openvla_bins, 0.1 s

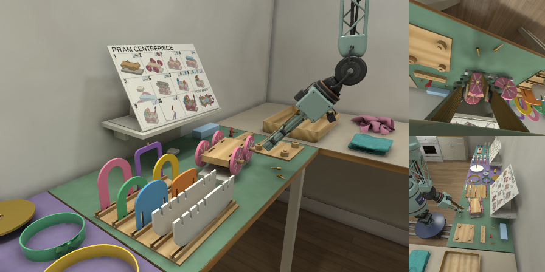R 239 22 988, -59 65 49, -40 29 -87, 30. Base. Camera 462, 0 -94 -34

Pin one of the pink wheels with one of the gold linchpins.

136 133 129 131 120 138 43 128 128 128
